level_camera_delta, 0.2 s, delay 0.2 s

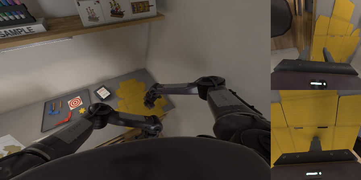R 110 771 364, -4 99 10, 42 11 -90, 0. L 43 739 182, -21 87 45, -36 -50 79, 50. Base. Head -9 54. Camera 1587, 0 82 58, 100 0 0

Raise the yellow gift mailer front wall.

R501503497499500500500 L493525513 B500500500
